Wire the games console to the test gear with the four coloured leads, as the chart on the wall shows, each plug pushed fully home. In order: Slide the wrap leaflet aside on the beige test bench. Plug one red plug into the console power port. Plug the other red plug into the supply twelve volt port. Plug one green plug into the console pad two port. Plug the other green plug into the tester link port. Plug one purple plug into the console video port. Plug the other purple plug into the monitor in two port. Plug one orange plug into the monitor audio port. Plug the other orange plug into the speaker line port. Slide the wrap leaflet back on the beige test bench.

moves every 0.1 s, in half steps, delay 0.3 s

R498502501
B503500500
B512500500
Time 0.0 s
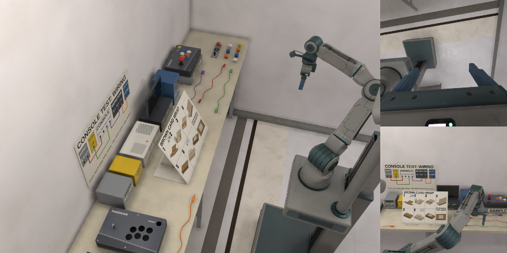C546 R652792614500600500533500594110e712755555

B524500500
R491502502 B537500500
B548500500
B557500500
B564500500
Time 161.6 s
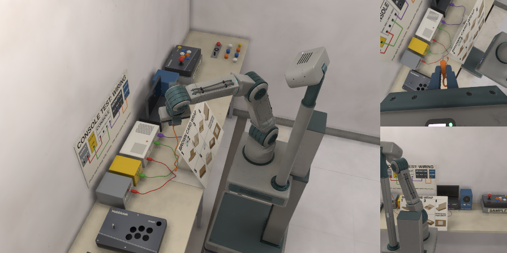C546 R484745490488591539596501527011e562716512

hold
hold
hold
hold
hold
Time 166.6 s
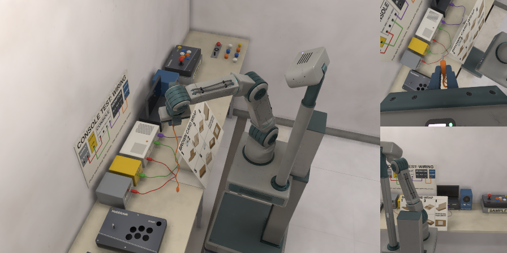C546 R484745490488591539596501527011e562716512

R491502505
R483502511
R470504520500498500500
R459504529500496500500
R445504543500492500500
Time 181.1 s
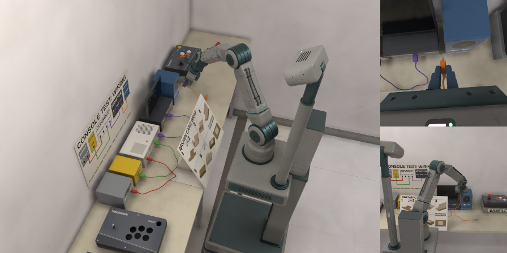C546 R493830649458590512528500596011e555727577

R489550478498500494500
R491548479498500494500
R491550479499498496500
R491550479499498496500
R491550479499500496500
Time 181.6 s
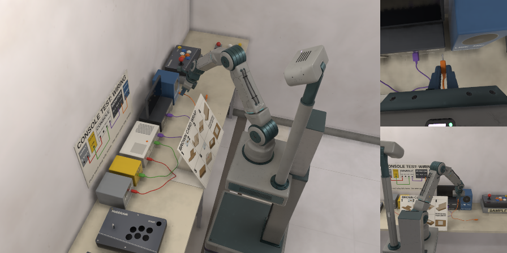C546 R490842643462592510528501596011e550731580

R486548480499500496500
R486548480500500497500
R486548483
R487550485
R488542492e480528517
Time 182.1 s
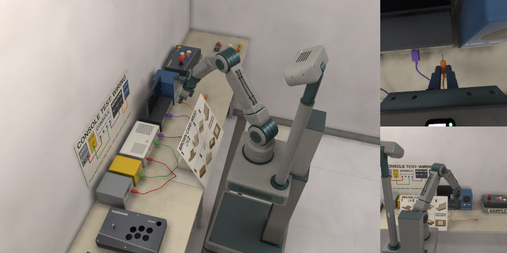C546 R487853640466593509527501596011e545736582

R489532496
R493522498
R496514498
hold
hold
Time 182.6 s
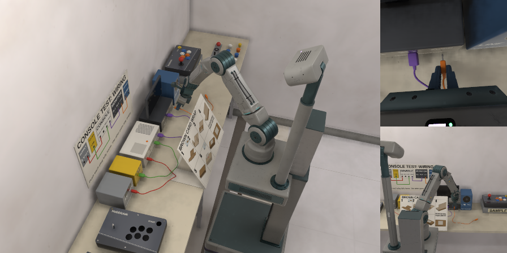C546 R484864638466594509527501596011e540742585

hold
hold
R500500500
R497498500
hold
R499500498
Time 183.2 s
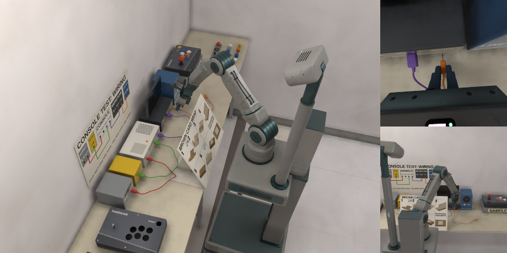C546 R483865638466593509527501596011e539743586

R499500498
hold
hold
R499500498
hold
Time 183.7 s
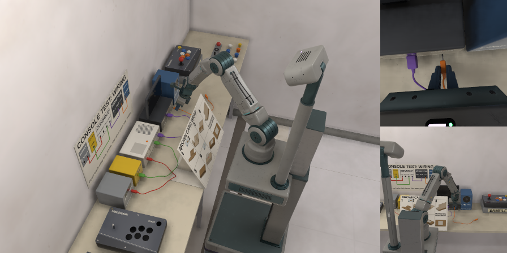C546 R483865638466593509528500596011e539743586

R499500498
R499500498
R499500498
R497500497
R497500497
R499500498
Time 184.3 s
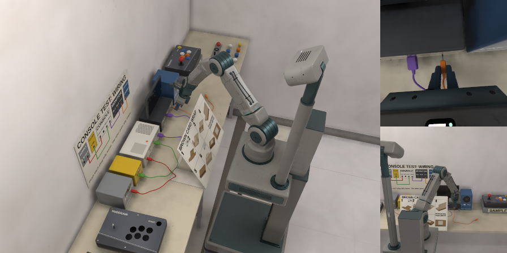C546 R482865638466593509527501596011e538744586

R497500500
hold
R496500498
hold
R496500498
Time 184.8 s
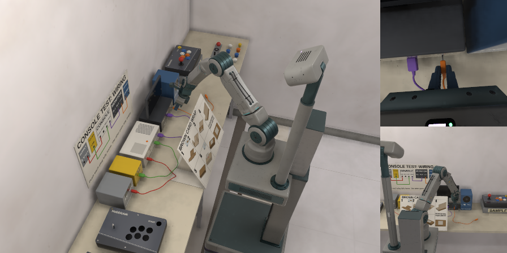C546 R481865639466594509527501596011e538744586

hold
hold
hold
hold
R497500500
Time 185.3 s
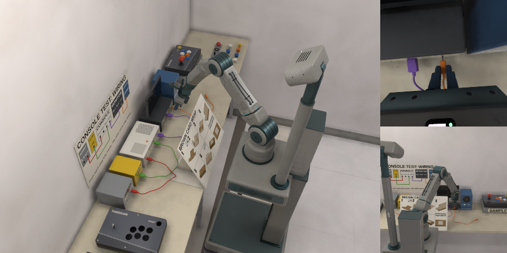C546 R481865639466594509528501596011e537744585

R496500501
R494500499
R494500499
hold
R497500500
R496500501
R494500499
R493500501
hold
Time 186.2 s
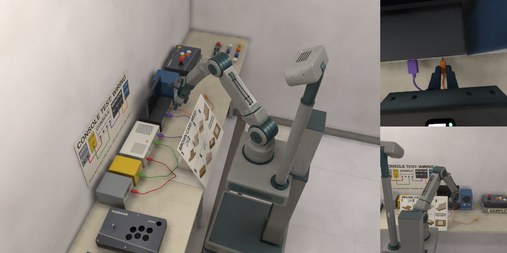C546 R480865639466594509527501596011e537745585

R493500501
R490500501
hold
R490500501
R490500501
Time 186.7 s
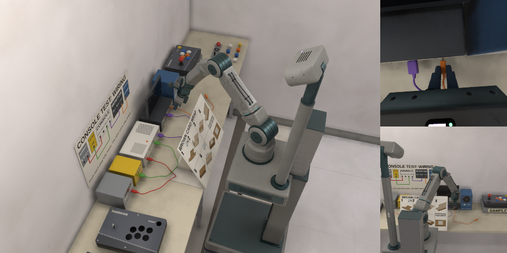C546 R480865639466594509527501596011e536745585

R488500502
hold
R488500502
R490500501
R490500501
R490500501
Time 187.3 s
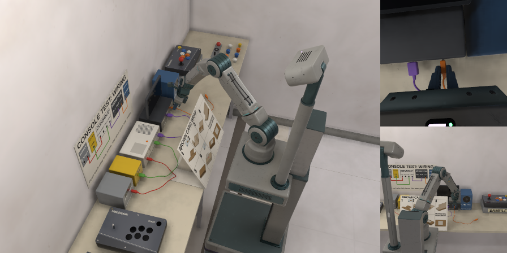C546 R479865639467594509527501596011e536745585

R490500501
R488500502
hold
R486500502
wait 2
R488500502
R493500501
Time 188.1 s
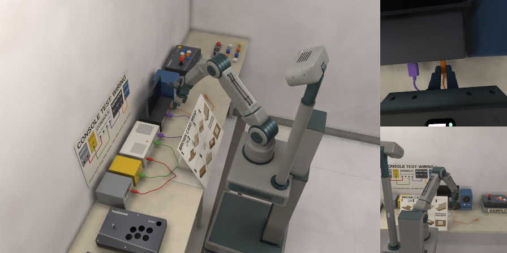C546 R479864639467594509527501596011e535746585

R497500500
R499500498
R500500497
R503500497
hold
R505500496
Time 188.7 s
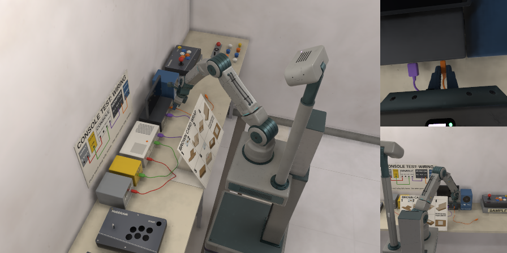C546 R479865639466594509527501596011e536745585

hold
hold
hold
R503500497500500500518
hold
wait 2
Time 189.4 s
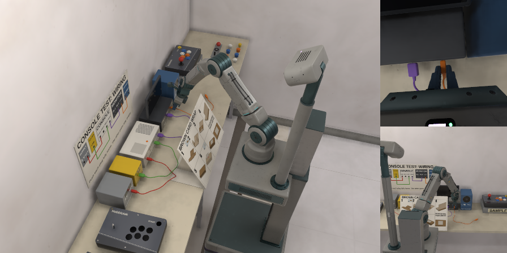C546 R479865639466593509528500596011e537745586

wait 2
R502492496
R505480496
R508462494
R512450495
R521456503500508500500
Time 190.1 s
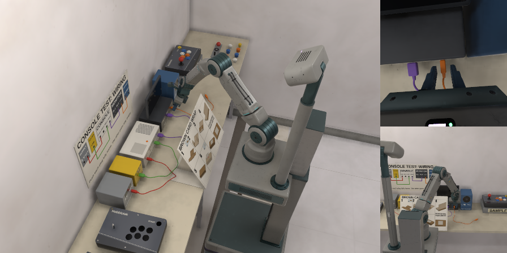C546 R479864639466593509528501596029e537745585

R534468519500518500500
R550482547501526502500
R562488571501530502500
R569494580501532502500
R570498575501532502500
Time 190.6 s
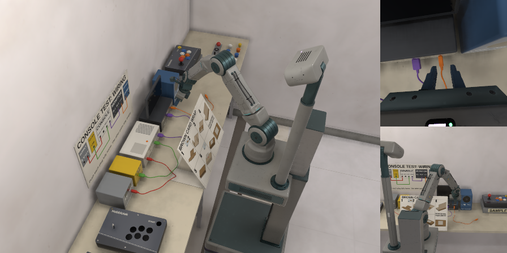C546 R484854642466593512535500594029e541738581

R571502566501534502500
R570504559501536502500e504514520
R570508556501536502500
R569512552501536502500
R572516546501536502500
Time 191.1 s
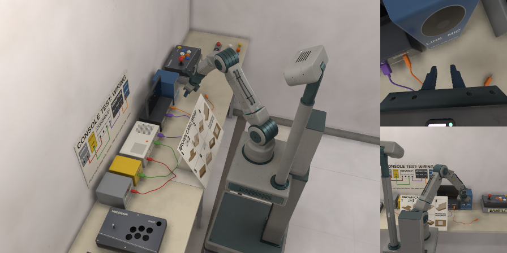C546 R502853661470593522560500580029e545739587

R573520538503536500500
R572524524502536499500
R570530512500534500500
R561534504500528500500
R551538499500522500500
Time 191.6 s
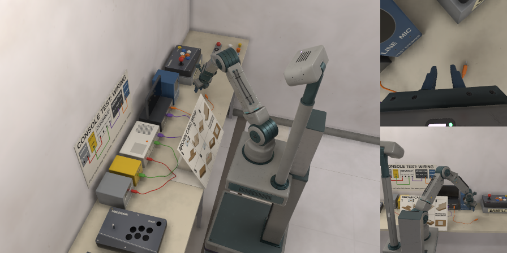C546 R519857673478592532582500557029e547742591

R533530496502514499500
R522520495502508499500
R509508495
hold
hold
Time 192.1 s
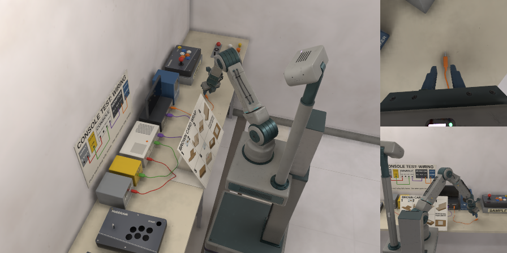C546 R532865674485592535592500539029e549744595

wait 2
R502502499
R502504499
R500506500
R500508500
R498510501501502502500
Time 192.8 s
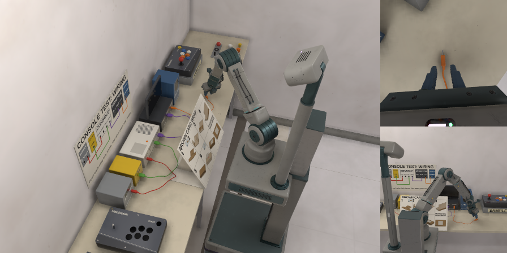C546 R532866674485592536592500539029e549744595

R501512502
R500512503
R498512501
R498512501
R501510502500502500497
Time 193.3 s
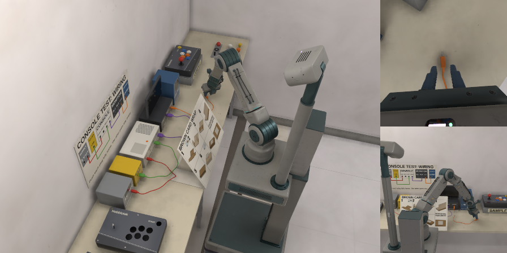C546 R532868675485592536593500538029e549746597

R501510502
R498512501
R498512501
R500512503
R498512501
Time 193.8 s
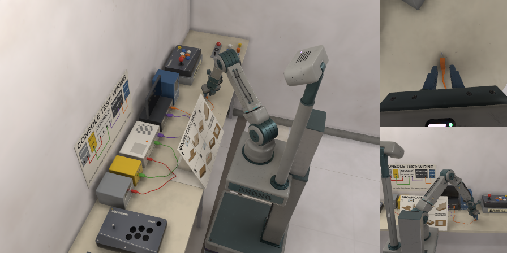C546 R531871676485592536593500537026e548748599

R498512501500502500500
R498510501
R498508501
hold
R502502499
